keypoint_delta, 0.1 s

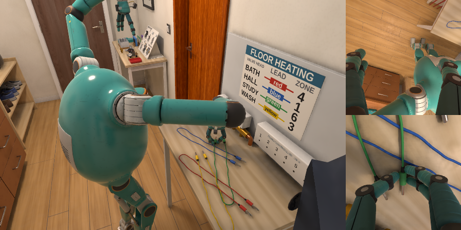R 206 768 898, 1 100 0, -98 1 20, 10, tips 0 -16 146, 12 10 147, -12 12 147. L -263 268 1262, 0 100 0, 63 0 -77, 126, tips 0 75 145, 12 -74 147, -12 -74 147. Base. Camera 786, -1 55 83, 100 3 0

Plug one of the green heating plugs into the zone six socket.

R499503499488501503507501499t500508497i500497498m500494499 L500500500 B500500500
